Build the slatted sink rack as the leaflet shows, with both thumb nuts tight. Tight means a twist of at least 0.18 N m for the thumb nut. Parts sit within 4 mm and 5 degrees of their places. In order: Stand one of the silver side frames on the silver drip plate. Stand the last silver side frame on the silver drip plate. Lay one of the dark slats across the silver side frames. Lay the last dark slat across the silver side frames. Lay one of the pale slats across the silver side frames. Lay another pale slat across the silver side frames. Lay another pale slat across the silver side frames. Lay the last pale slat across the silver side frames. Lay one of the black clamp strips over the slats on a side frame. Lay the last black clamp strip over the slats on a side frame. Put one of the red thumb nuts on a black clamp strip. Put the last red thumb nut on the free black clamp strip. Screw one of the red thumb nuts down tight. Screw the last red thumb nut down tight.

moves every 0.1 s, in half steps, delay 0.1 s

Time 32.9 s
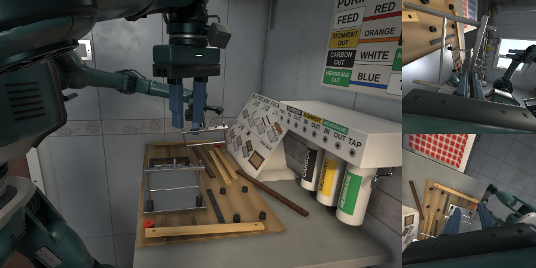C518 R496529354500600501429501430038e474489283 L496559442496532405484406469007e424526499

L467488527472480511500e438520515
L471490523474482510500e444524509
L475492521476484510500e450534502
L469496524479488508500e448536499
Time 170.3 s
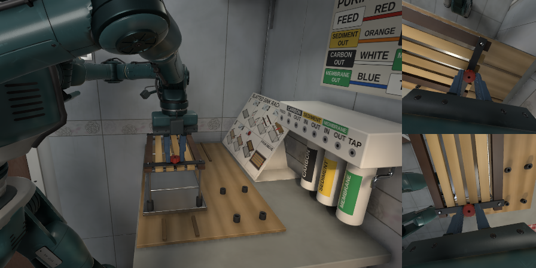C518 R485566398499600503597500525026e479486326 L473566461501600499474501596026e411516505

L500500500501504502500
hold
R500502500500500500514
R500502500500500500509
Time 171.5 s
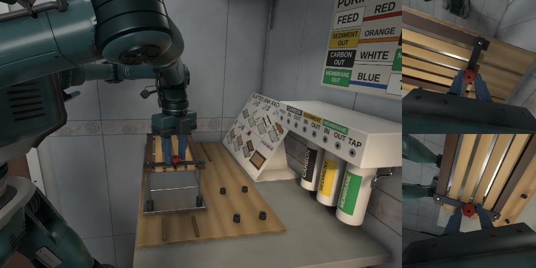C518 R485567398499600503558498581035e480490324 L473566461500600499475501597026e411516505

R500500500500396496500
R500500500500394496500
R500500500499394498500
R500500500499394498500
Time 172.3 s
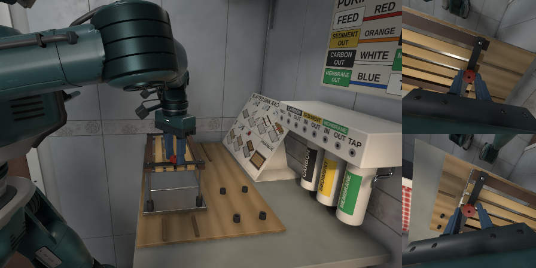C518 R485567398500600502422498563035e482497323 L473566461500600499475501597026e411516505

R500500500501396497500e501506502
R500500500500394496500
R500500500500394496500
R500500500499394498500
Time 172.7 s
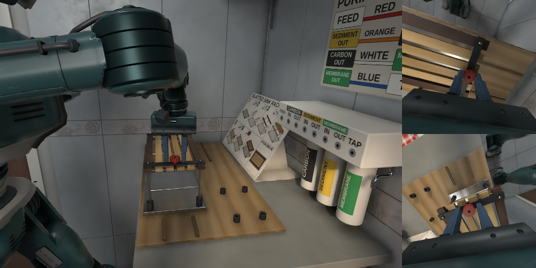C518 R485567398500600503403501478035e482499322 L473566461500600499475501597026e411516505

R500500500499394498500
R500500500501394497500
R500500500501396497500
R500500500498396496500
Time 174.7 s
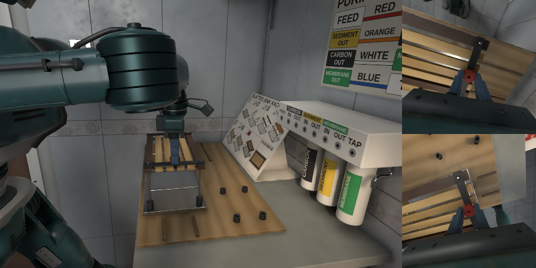C518 R485567398500600503490503401025e483503322 L473566461500600499475501597026e411516505

R500500500500602504500
R500500500500602504500e498488501
R500500500500602504500
R500502500500602504500
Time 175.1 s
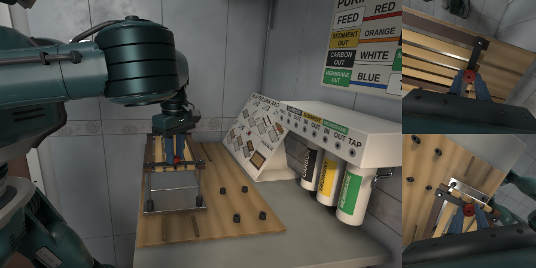C518 R485567398500600503423502436025e483501322 L473566461500600499475501597026e411516504

R500502500500602504500
R500502500500602504500
R500502500500604504500
R500502500500604504500
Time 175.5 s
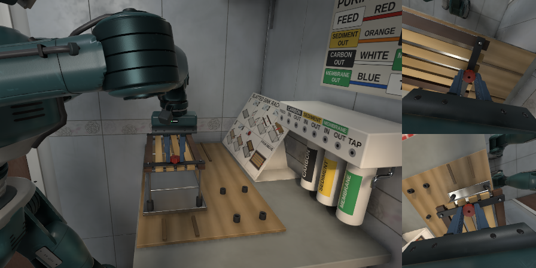C518 R485567398500600503400500499025e482500322 L473566461500600499475501597026e411516504

R500502500500602504500e497486499
R500502500503602505500
R500502500503602505500
R500502500501600506500
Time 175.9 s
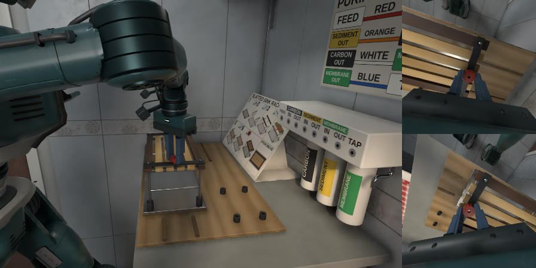C518 R485567398500600504436497577025e482496323 L473566461500600499475501597026e411516505

R500502500500592504500
R500502500502580504500
R500502500502572504500
R500502500502570504500
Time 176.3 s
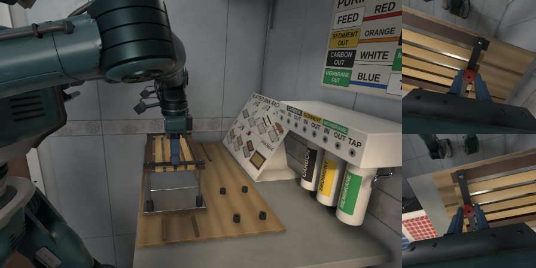C518 R485567398500600503487497599025e481494323 L473566461500600499475501597026e411516505

R500502500502570504500
R500502500502572504500
R500502500502572504500e496484500
R500502500502570504500
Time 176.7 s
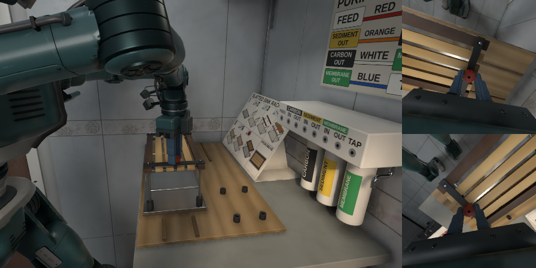C518 R485567398500600504544497590025e480491324 L473566461500600499475501597026e411516505

R500502500501550502500
hold
hold
R500502500501504502519 L500500500500500500518
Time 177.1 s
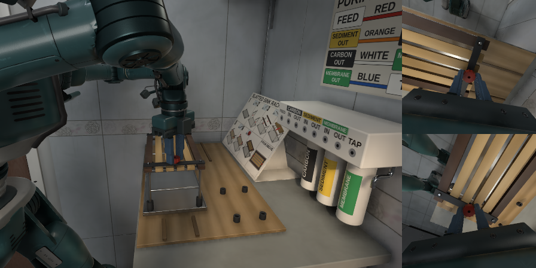C518 R485567398500600504562497579025e480490324 L473566461500600499475501597026e411516505

hold
hold
hold
R500498500
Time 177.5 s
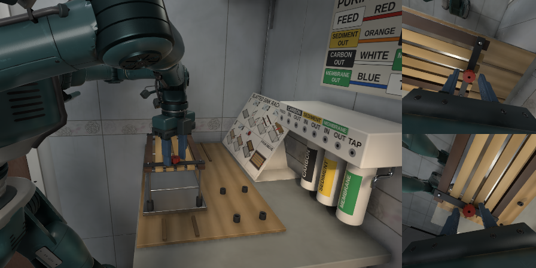C518 R485567398499600504563497578044e480490324 L473566461500600499475501597044e411516504

R500482500 L500484500
R500460500 L500462500
R496438491 L494438505
R493424481 L486424513
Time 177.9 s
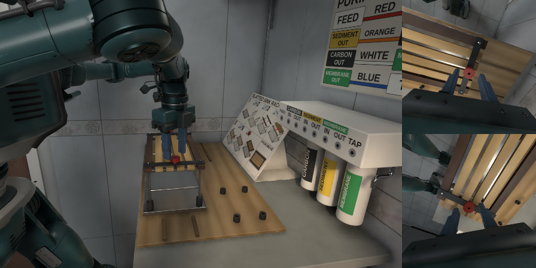C518 R485561398499600504563497578044e480488323 L473561461500600499475501597044e411516504

R487420469 L476420525
R483426457 L467424534
R484440459 L468438531500500500500
R487454469 L476454523
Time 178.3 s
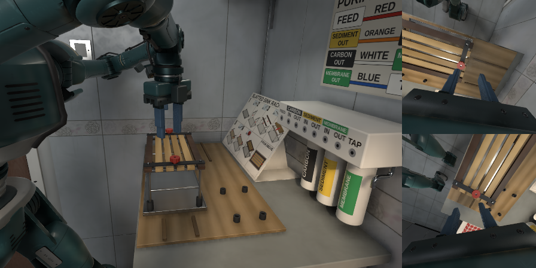C518 R482543389500600505563497578044e476478313 L466542468501600500475501597044e405511506

R493474481 L487474515
hold
R500500500
hold
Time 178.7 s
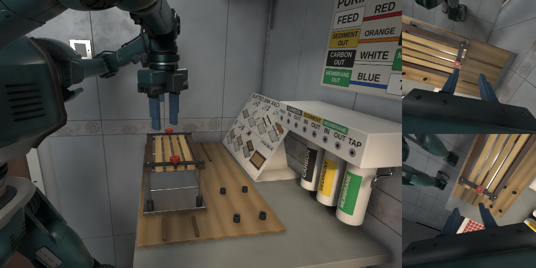C518 R481539387499600504563497578044e475476310 L465539470500600500475501597044e404511506

hold
hold
hold
hold
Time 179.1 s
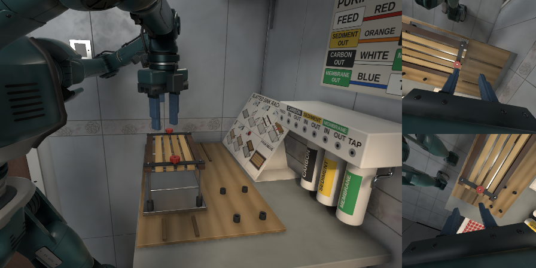C518 R481539387499600504563497578044e475476310 L465539470500600500475500597044e404511506

hold
hold
hold
hold
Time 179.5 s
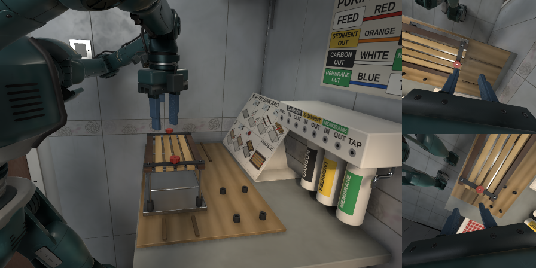C518 R481539387499600504563497578044e475476310 L465539470500600500475500597044e404511506

done
